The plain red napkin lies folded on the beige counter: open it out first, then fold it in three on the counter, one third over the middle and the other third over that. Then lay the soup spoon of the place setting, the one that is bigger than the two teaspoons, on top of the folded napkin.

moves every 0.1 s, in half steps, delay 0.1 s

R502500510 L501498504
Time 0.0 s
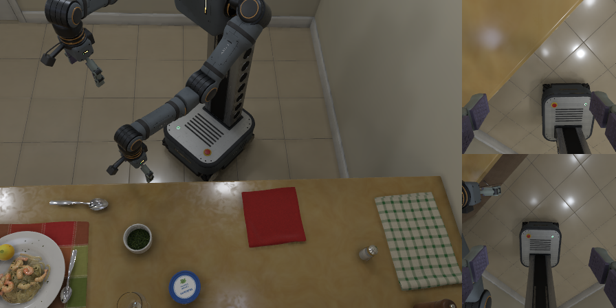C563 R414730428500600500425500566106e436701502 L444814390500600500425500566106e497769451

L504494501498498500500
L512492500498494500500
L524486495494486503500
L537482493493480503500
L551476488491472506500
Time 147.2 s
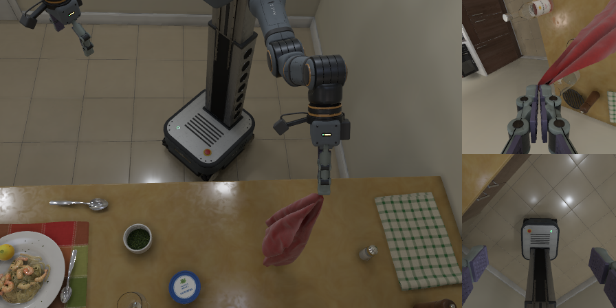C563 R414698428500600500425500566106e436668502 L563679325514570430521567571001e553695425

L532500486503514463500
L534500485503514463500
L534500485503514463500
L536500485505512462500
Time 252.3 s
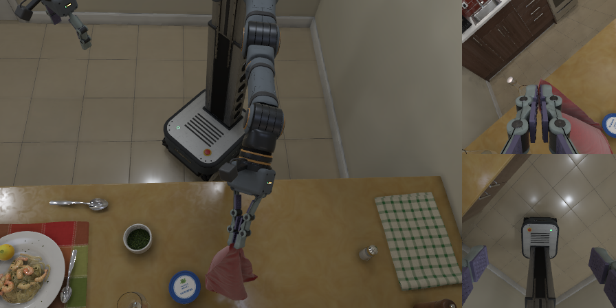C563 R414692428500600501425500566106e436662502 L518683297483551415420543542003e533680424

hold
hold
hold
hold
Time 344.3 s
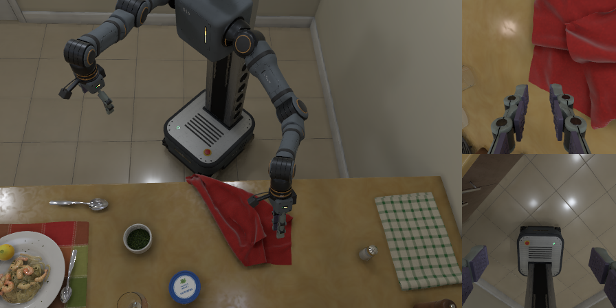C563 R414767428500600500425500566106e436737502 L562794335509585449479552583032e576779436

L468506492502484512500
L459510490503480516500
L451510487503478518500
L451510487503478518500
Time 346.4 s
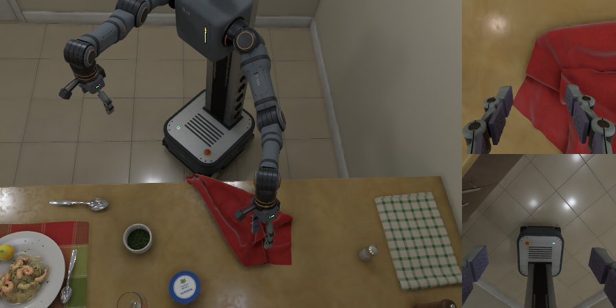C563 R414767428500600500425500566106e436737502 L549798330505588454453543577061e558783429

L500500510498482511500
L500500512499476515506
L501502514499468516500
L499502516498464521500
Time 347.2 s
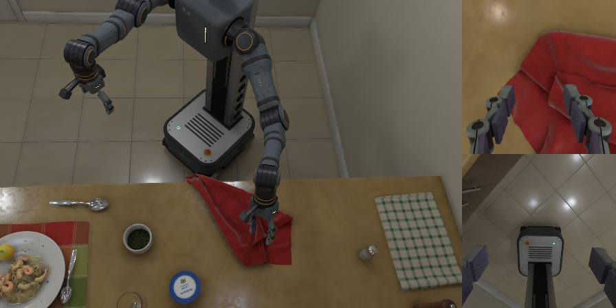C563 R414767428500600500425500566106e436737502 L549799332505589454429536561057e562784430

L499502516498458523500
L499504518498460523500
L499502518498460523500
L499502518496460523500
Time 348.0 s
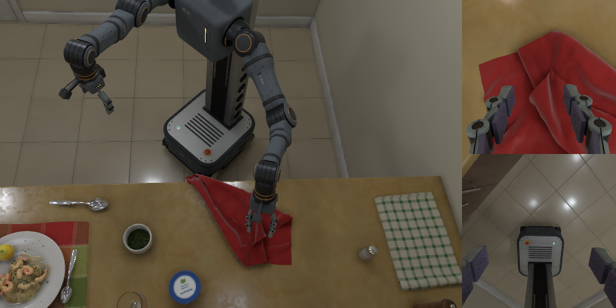C563 R414767428500600500425500566106e436737502 L549800336504588453404516523057e568785433

L501502516498462521500
L501500514498466519500
L500500512499474515500
L500500510500480512500
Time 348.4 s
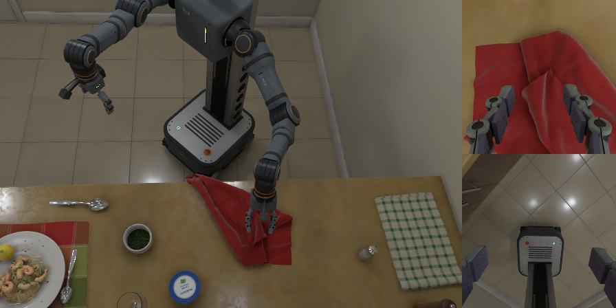C563 R414767428500600500425500566106e436737502 L548801338503588453400505503057e571785435

hold
hold
hold
hold
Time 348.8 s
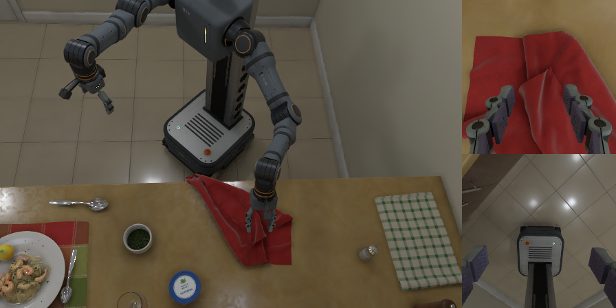C563 R414767428500600500425500566106e436737502 L548801339503589454400500494057e572784435

L501496506
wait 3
R502498508 L501498504
R502496508
R502490508e500494500 Le498498500
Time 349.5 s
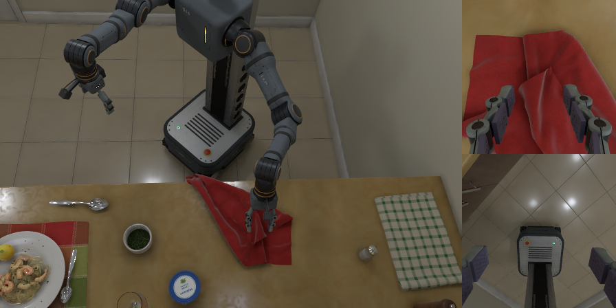C563 R414767428500600500425500566106e436737502 L548801339502589454400500494057e573784435

R502486508
R502482508e500482500 Le503488504
R502478508e500478500 Le503486506
R502474508e500474500 L501498504e505480505
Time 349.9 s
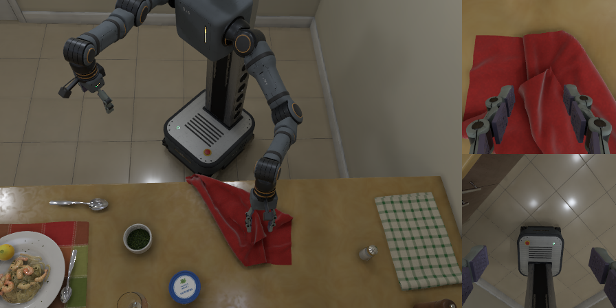C563 R414765428500600500425500566106e436736502 L548801339502589454400500494057e573783436

R502470508e500472500 Le505478507
R502466508e500468500 Le505476507
R502462508e500464500 L501498504498498500500e505474507
R502458508e500460500 Le505470507
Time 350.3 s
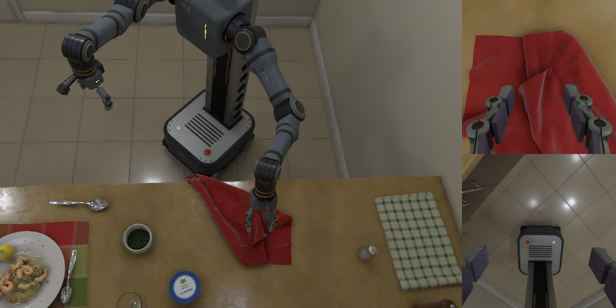C563 R414761428500600500425500566106e436731502 L548801339502589454400500494057e575779437

R502454508e500456500 Le505468507
R500452508e500454500 L499498506500500500500e503466507
R500448508e500450500 Le502466508
R500446508e500448500 Le500464508
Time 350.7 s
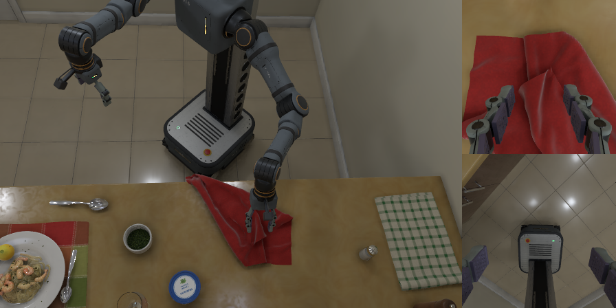C563 R414754428500600500425500566106e436725502 L548801339503588453400500493057e576774438

R502444508e500446500 Le500464508
R502440508e500444500 Le497462507
R502438508e500440500 Le495462507
R502436508e500438500 Le493462507
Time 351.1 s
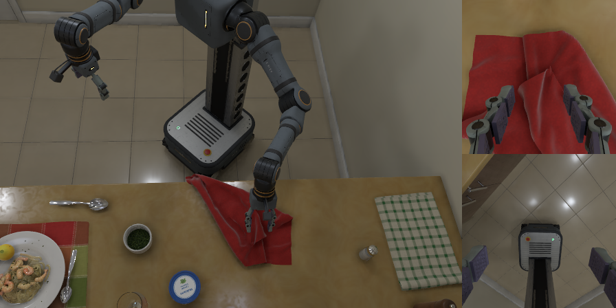C563 R414746428500600500425500566106e436716502 L548802339503588454400500494057e577768440

R502436508e500436500 Le491464508
R502434510e500436500 Le489464506
R502434510e500438500 Le487466507
R502432510e500438500 Le485468507
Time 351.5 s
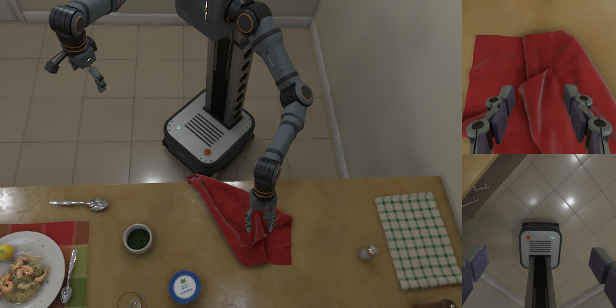C563 R414736428500600500425500566106e436707502 L548802339503589454400500494057e577761441

R502432508e500438500 Le483468505
R502432508e500436500 Le481468506
R502432508e500436500 Le481466506
R500432508e500436500 Le479466506
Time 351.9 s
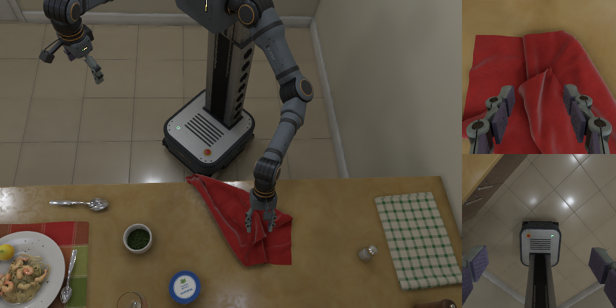C563 R414726428500600500425500566106e436697502 L548802339503589454400500494057e575756442

R500434510e500436500 L501496504e476466505
R500436510e500436500 Le474466505
R502438510e500436500 Le474466503
R502440508e500438500 Le472466503
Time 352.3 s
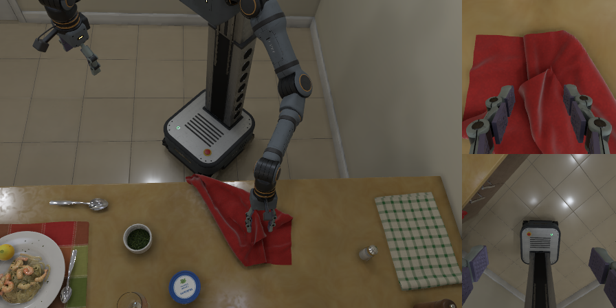C563 R414716428500600500425500566106e436687502 L548802339503589454400500494057e573750443

R502440508e500442500 Le472466503
R502444510e500446498 Le472466501
R502446510e500448500 Le474468501
R502450510e500452500 Le474470501
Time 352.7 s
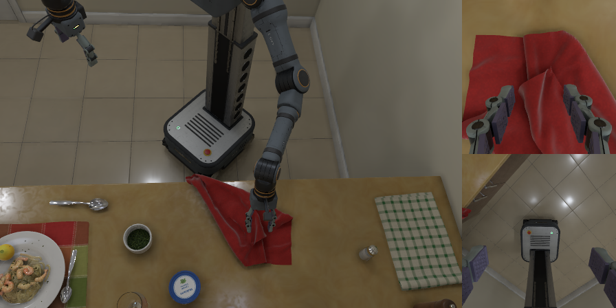C563 R414707428500600500425500566106e436677502 L548802339503589454400500494057e569745444

R502452510e500454500 Le473470499
R502456510e500458500 L501494506e475472499
R502460510e500462500 Le475474499
R502464510e500466500 Le477476498
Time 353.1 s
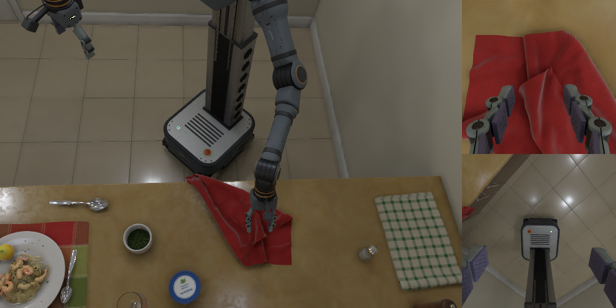C563 R414700428500600500425500566106e436670502 L548802339503589454400500494057e566740444

R502468510e500470500 Le477478496
R502472510
R502476510e500480500 Le481484496
R502480510
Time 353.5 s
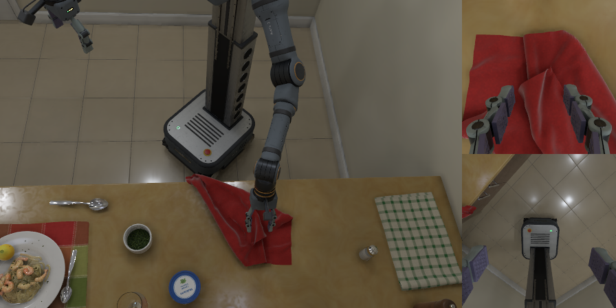C563 R414695428500600500425500566106e436665502 L548802339503589454400500494057e564736445

R502484510e500484500 Le483486495
R500490510
hold
hold
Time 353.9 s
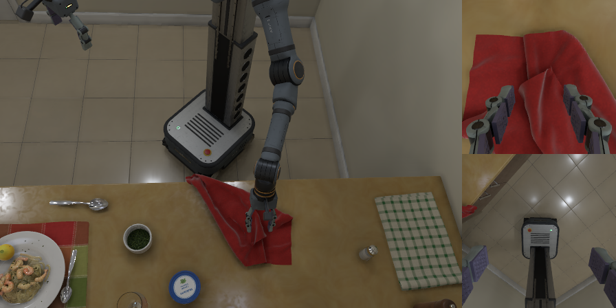C563 R414692428500600500425500566106e436662502 L548802339503589454400500494057e563735444

hold
L500494502500500500496
L500500502
L500506502
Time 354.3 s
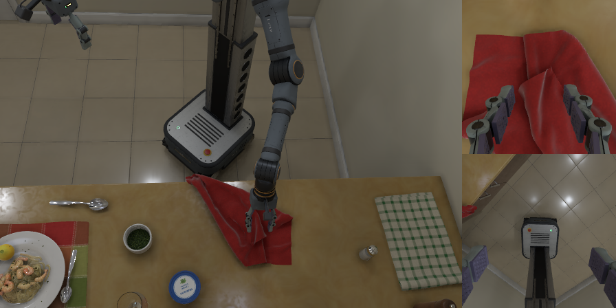C563 R413692428500600500425500566106e436662502 L548802339503589454400500494056e562734444

L498516502
L500524500
L498534500
L500540500
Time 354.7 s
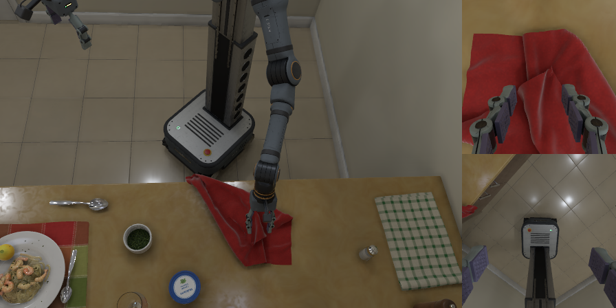C563 R414692428500600500425500566106e436662502 L549805338503589454400500494053e560735444

L500540500
L500536500
L498528502
L498520502
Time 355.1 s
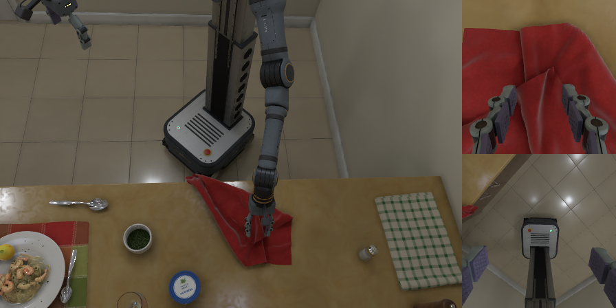C563 R413692428500600500425500566106e436662502 L548811338503589454400500494053e555735442

hold
hold
hold
L501496506
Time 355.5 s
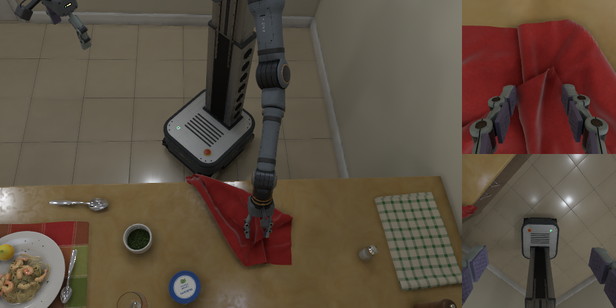C563 R413692428500600500425500566106e436662502 L548814337503589454400500494053e552734440

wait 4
L499494506
hold
hold
L501494506
hold
hold
L499494506498500500473
hold
hold
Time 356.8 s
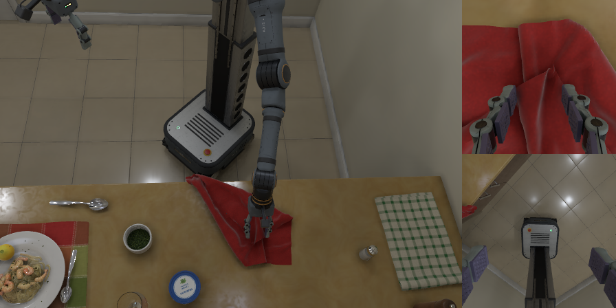C563 R413692428500600500425500566106e436662502 L548813337503589454400500494053e552734441

hold
hold
R502500510
hold
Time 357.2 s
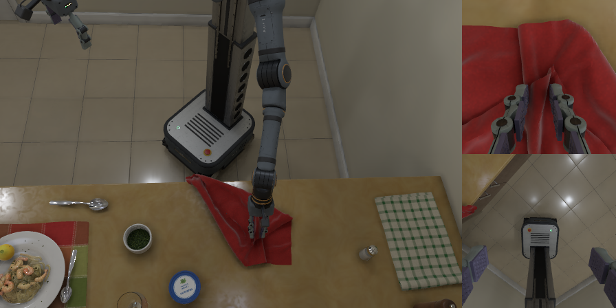C563 R414692428500600500425500566106e436662502 L548813337503588453400500494026e553735441

hold
L501494506500500500490
L501494506500500500490
L501494506500500500490
hold
L499496504500500500492
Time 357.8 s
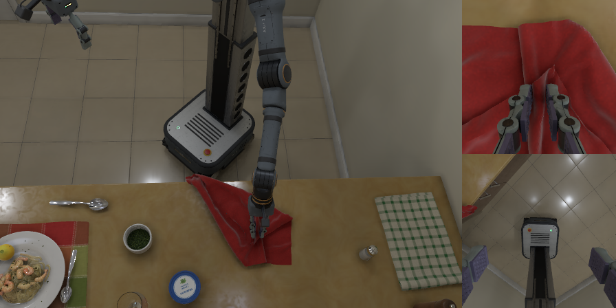C563 R414692428500600500425500566106e436662502 L548813337503588453400500494015e553735441

L499496504500500500492
L499496504500500500492
hold
L501494506500500500495
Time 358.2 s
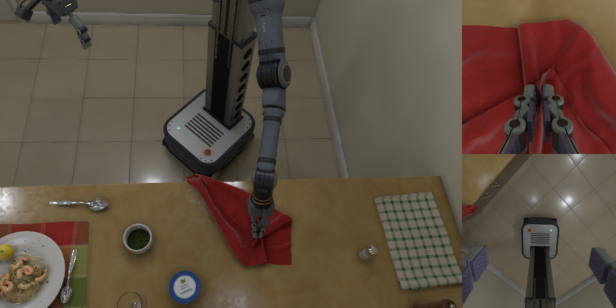C563 R414692428500600500425500566106e436662502 L548813337503589454400500494005e552734441

hold
hold
hold
hold
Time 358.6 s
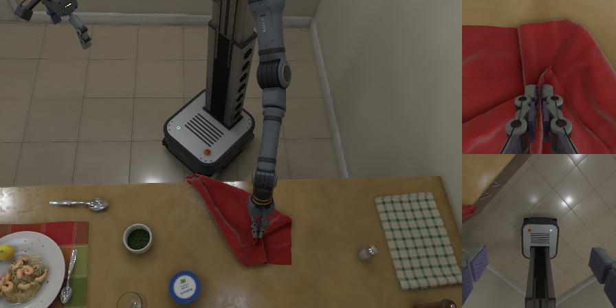C563 R414692428500600500425500566106e436662502 L548813337502589454400499494003e552734441

hold
L499496504
hold
L501490506
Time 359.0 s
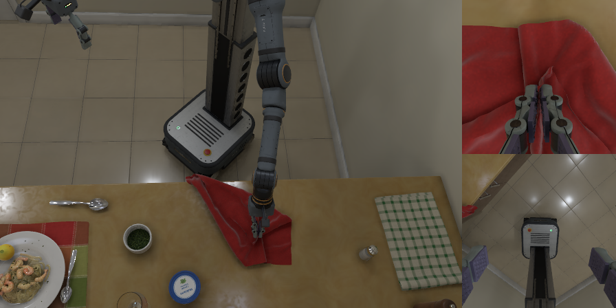C563 R414692428500600500425500566106e436662502 L548813337503589454400500494004e552734441

L504484509
L509476513
L509468515
L512462518
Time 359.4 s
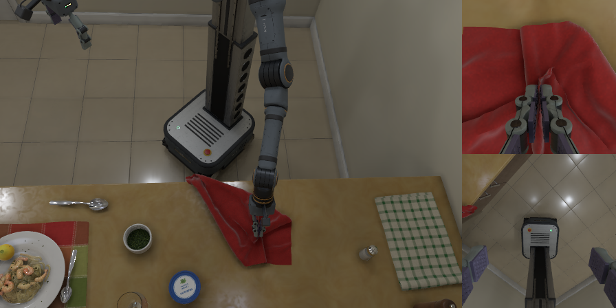C563 R414692428500600500425500566106e436662502 L549811338503589454400500493004e554735442

L514456520
L514456520
L512460518
L507466515
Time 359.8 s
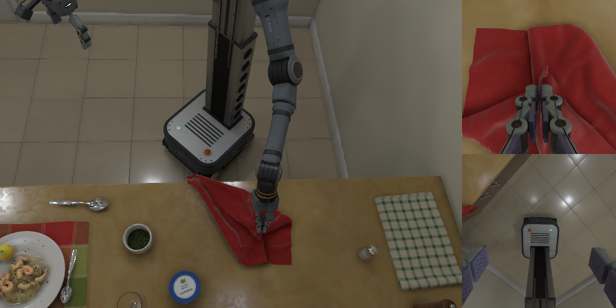C563 R414692428500600500425500566106e436662502 L551806340503588453400500494003e562735445

L507474513
L504482509
hold
hold
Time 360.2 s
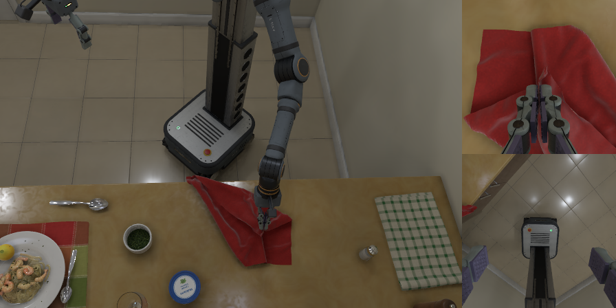C563 R414692428500600500425500566106e436662502 L552802341503588454400500494003e567734446

hold
hold
hold
hold
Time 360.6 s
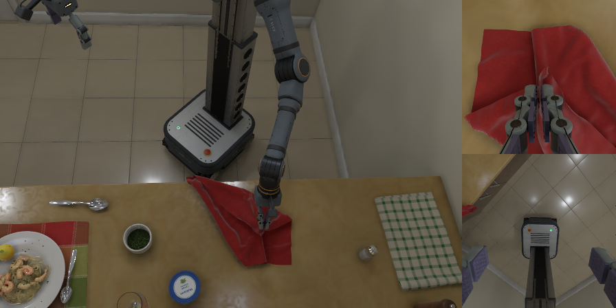C563 R414692428500600500425500566106e436662502 L552802342503589454400500494003e567734446

hold
R502500510 L498498502
hold
hold
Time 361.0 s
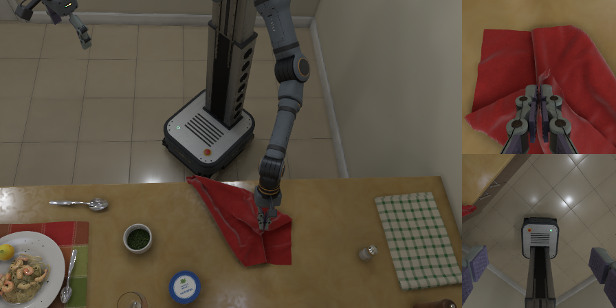C563 R414692428500600500425500566106e436662502 L552802341503589454400500494002e567734446

hold
hold
hold
hold
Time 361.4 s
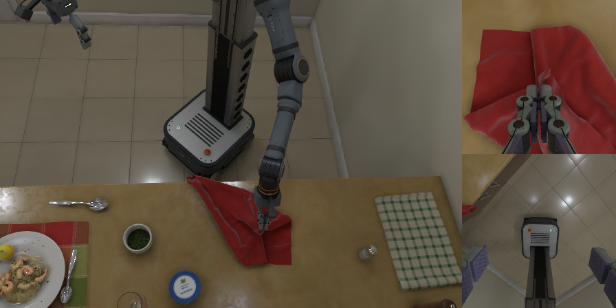C563 R414692428500600500425500566106e436662502 L552802341503589454400500494003e567734446

hold
hold
hold
hold
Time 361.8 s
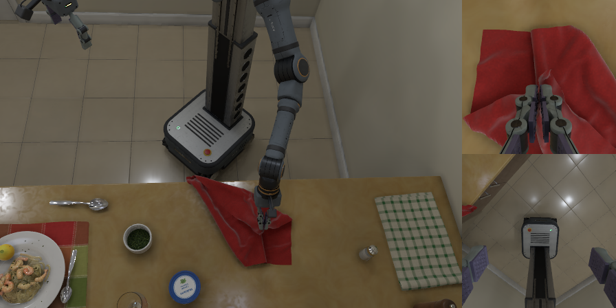C563 R414692428500600500425500566106e436662502 L552802341502589454400499494003e567734446

hold
hold
hold
hold
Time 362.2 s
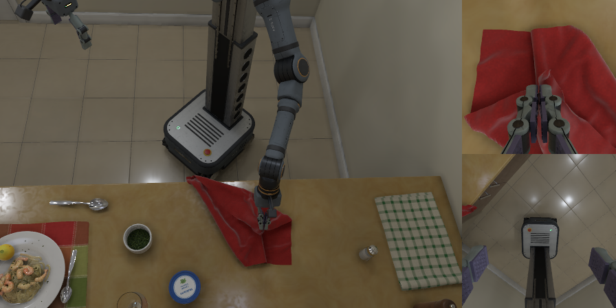C563 R414692428500600500425500566106e436662502 L552802341503589454400500494003e567734446

hold
hold
hold
hold
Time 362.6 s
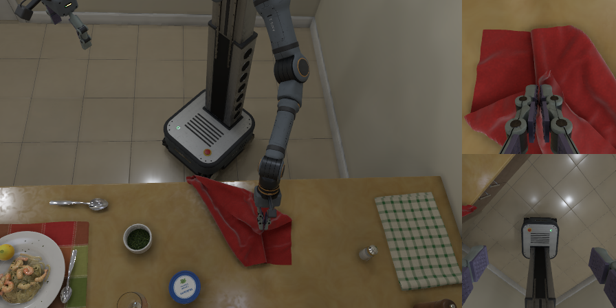C563 R414692428500600500425500566106e436662502 L552802341503589454400500494003e567734446

hold
hold
hold
hold
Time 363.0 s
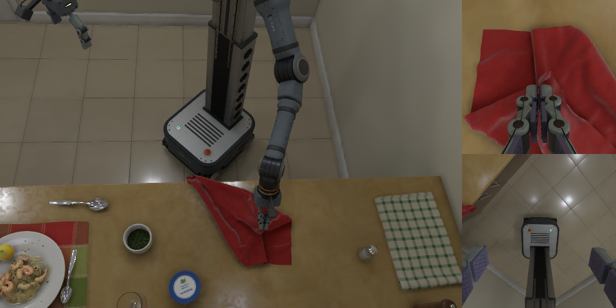C563 R414692428500600500425500566106e436662502 L552802341503589454400500494003e567734446

L501496504
hold
hold
hold
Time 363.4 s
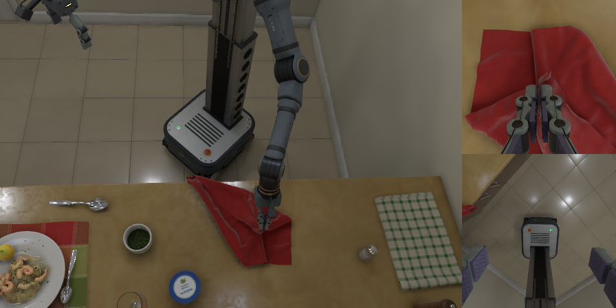C563 R414692428500600500425500566106e436662502 L552802341503589454400500494003e567734446

hold
hold
hold
hold
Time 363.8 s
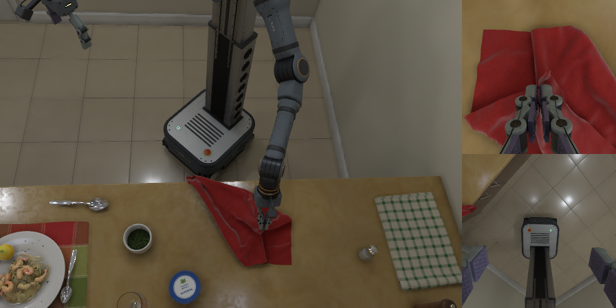C563 R414692428500600500425500566106e436662502 L552802341503589454400500494004e567734446

hold
hold
hold
hold
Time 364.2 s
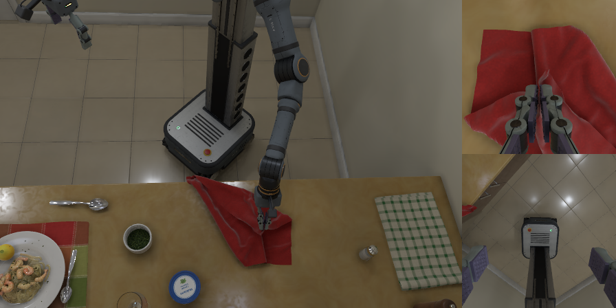C563 R414692428500600500425500566106e436662502 L552802341503589454400500494004e567734446

hold
hold
hold
hold
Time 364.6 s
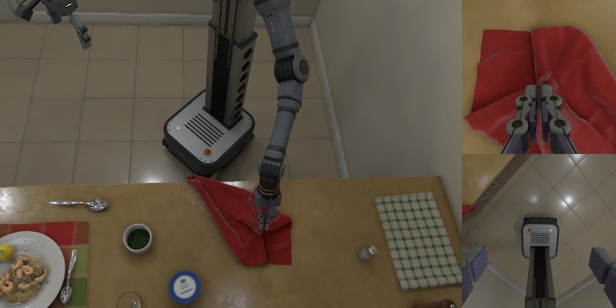C563 R414692428500600500425500566106e436662502 L552802341503589454400500494002e567734446

hold
hold
hold
hold
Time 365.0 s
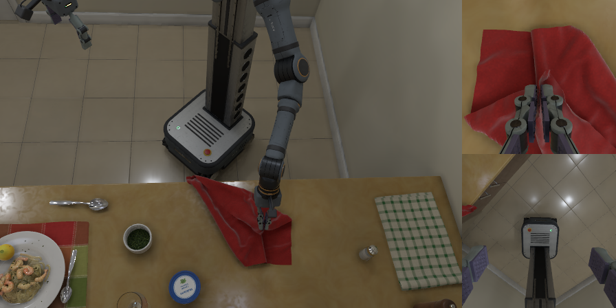C563 R414692428500600500425500566106e436662502 L552802341503589454400500494003e567734446

hold
hold
hold
hold
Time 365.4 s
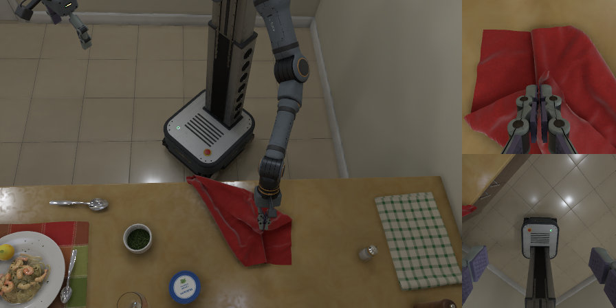C563 R414692428500600500425500566106e436662502 L552802341503589454400500494003e567734446

hold
hold
hold
hold
